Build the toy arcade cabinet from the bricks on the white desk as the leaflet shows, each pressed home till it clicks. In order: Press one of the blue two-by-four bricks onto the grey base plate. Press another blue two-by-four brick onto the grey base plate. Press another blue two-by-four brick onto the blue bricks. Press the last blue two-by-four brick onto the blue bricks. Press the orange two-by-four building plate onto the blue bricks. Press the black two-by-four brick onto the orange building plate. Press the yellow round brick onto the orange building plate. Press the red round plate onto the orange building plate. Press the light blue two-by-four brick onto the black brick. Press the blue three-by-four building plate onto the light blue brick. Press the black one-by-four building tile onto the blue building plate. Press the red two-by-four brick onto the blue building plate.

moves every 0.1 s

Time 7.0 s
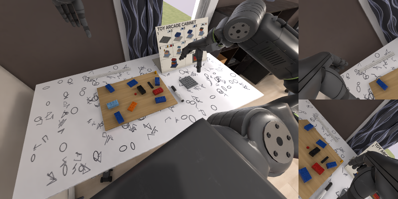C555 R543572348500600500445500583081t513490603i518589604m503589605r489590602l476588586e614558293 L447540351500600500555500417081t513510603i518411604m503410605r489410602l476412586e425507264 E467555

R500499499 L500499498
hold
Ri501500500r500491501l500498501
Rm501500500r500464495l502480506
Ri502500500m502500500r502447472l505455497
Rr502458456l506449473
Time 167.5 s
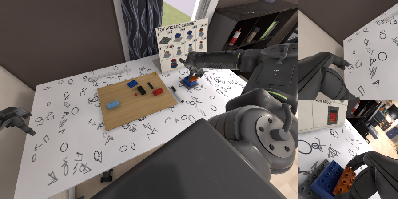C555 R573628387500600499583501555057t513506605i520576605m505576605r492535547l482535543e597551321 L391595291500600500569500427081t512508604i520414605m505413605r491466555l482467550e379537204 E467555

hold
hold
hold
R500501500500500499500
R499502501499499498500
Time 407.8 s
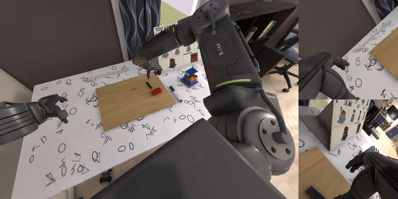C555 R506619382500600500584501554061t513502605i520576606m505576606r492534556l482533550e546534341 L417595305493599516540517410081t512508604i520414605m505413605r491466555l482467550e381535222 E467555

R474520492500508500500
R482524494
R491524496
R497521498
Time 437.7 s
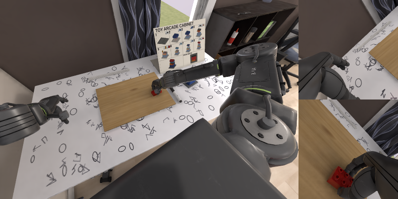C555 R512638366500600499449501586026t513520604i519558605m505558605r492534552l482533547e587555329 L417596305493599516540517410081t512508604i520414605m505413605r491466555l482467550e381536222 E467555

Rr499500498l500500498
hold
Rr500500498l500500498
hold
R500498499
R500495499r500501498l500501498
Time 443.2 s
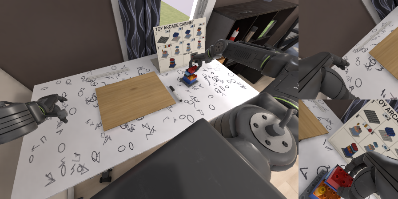C555 R571614394499600499441500581026t513519604i521557606m504558605r491536547l482535543e607553308 L417594305493599516540517410081t512508604i520414605m505413605r491466555l482467550e380535222 E467555

R500501500
R500502499
R500503499
hold
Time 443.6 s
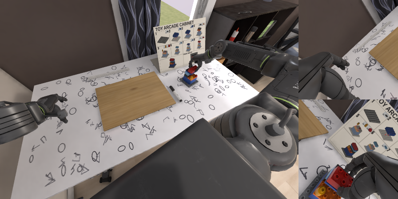C555 R571615395499600499441500581026t513519604i521557606m504558605r491536547l482535543e607553308 L417594305493599516540517410081t512508604i520414605m505413605r491466555l482467550e381535222 E467555

Rt501529489m500486495
hold
hold
R500501499
R500500499
R500499499
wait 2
Rt501523493i498487496m500490496
Rt500508499i499496499m500496499
Rt500499500i500501500m500501500
Rt500499500i500501500
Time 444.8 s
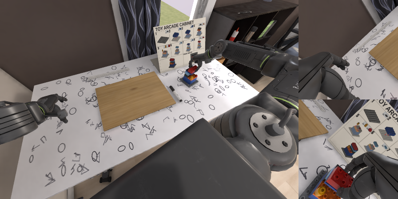C555 R571615395499600499441500581027t513518605i520558606m505558605r491536547l482535543e607553308 L417594305493599516540517410081t512508604i520414605m505413605r491466555l482467550e381535222 E467555

Rt500499500i500502500m500502500
Rt500498500i500502500m500502500
Rt500495500i500506500m500506500r500499501l500500501
Rt500491500i500510500m500510500r501498503l500500502
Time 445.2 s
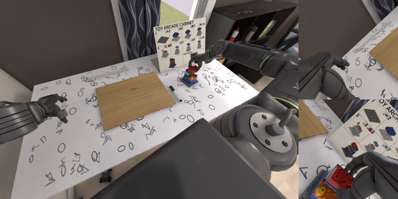C555 R571615395499600499441500581037t513514605i521564606m505564605r491535548l481535543e607553308 L417594305493599516540517410081t512508604i520414605m505413605r491466555l482467550e380535222 E467555

Rt500493500m500508500r500499505l500499503
Rl501498505
Rt500499500r500500502
Rr500500502l500500502
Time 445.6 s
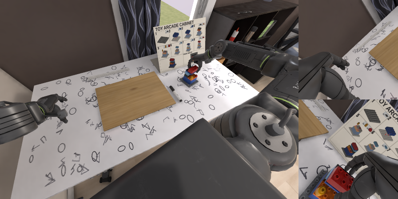C555 R571615395499600499441500581049t513508605i520570606m505570605r491534553l482534549e607553308 L417594305493599516540517410081t512508604i520414605m505413605r491466555l482467550e380535222 E467555

Rl500500501
R499498499r500500502l500500501
R499496499r500500502
R499491499
R500487499
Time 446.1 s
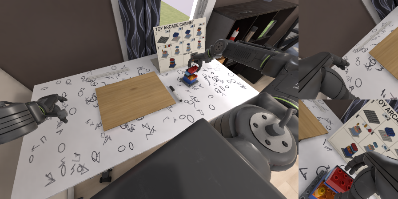C555 R571614395499600499441500581049t513508605i520570606m505570605r491534555l482533549e607553308 L417594305493599516540517410081t512508604i520414605m505413605r491466555l482467550e380535221 E467555

R500485499
R500486499
R499490498
hold
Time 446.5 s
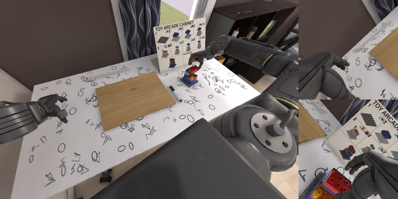C555 R571610395499600499441500581049t513508605i520570606m505570605r491534555l482533549e607553307 L417594305493599516540517410081t512508604i520414605m505413605r491466555l482467550e380535222 E467555

hold
R500499499
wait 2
Rt500505500i499495500m500494500
Rt500511500i499489500m500489500
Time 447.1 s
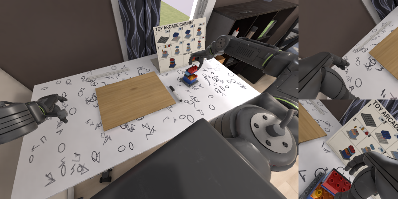C555 R571610395499600499441500581044t513511605i520567606m505567605r491534555l482533549e607553307 L417594305493599516540517410081t512508604i520414605m505413605r491466555l482467550e380535222 E467555

Rt500511500i500489500m500488500
Rt500511500i500487500m500488500
R501498499501501499500t500511500i500487500m500488500
Rt500511500i500493500m500494500
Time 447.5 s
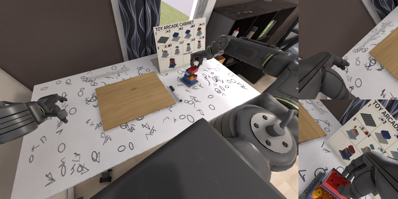C555 R571610395499600499441500581017t513523605i520553606m505553606r491534555l482533549e607553307 L417594305493599516540517410081t512508604i520414605m505413605r491466555l482467550e380535222 E467555

Rt500504499i500495499m500495499
Rt500501499i500497499m500498499
R500500499500500499500t500507497i499494498m500495498
R500502500t499501500i500499500m500499500
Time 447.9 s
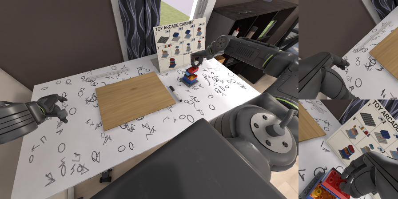C555 R571610395500600499442501581002t513531603i519546605m505547604r491534555l482533549e608553307 L417594305493599516540517410081t512508604i520414605m505413605r491466555l482467550e380535222 E467555

R499503500t500505499i499497499m500498499
R499504500t502517493i498492497m499492496r500500498l501500499
R500504499t500499501i500501501m500501501r500500501l501499501
R500505499t501506498i500497499m500497499r500500499l500500499
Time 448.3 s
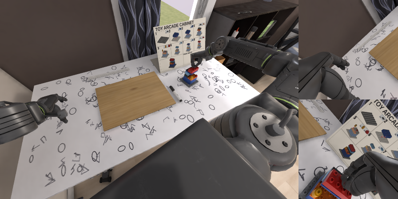C555 R571611395501600500442501581000t513535603i519543604m505544604r491534555l482533550e607552308 L417594305493599516540517410081t512508604i520414605m505413605r491466555l482467550e381535222 E467555

R500508498t500495502i501505501m501505502r500500501l500500501
R500511498
R501512498i502507502
R501513498t500496501m500503502
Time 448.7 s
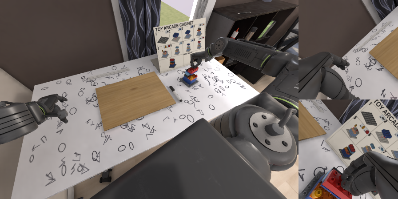C555 R571612396500600501442500582000t513534603i519544603m505545603r491534555l482533550e607553309 L417594305493598516540517410081t512508604i520414605m505413605r491466555l482467550e381535222 E467555

R502514498t500501500i501504501m500501501
Rt501507498i500500501m500498500r500500498l500500498
Rt502514494i499498499m500496498
R502511498t502516493i499497500m500496499r500500497l501500498
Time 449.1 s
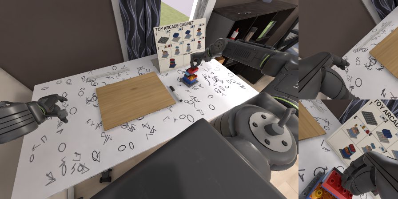C555 R571613396500600501442499582000t512536602i518542602m505542602r492534554l482533548e607552309 L417594306494599516540517410081t512508604i520414605m505413605r491466555l482467550e381535223 E467555

Rt500495502i502507504m500506504r500500502l500500501
Ri502509505r500500502
R503509497i503511505
R502506497i503512505m501507504
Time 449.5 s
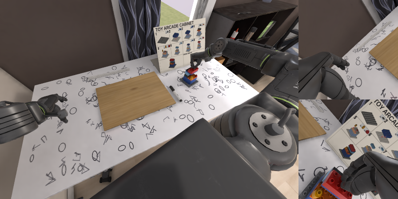C554 R571612396500600501442500582000t512533604i519542603m505544603r492534555l482533550e607553310 L417594306493598516540517410081t512508604i520414605m505413605r491466555l482467550e381535223 E467555

R502503498i503513504m501508503
R502499498t500497500i503513504m501508503
R501496499t500496501i503514504m501508503
R500493499t500496501
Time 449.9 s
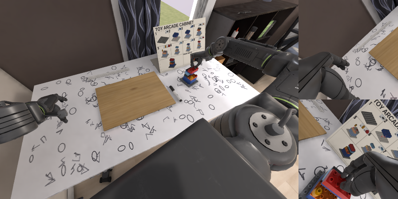C555 R571611395501600500442501581009t512530605i521553607m506551606r492534555l482533550e607552308 L417594305493599516540517410081t512508604i520414605m505413605r491466555l482467550e380535222 E467555

R500493499t500499500
R500494498t500501500i499495499m500499500
Ri498492498m499496499
Ri498493498
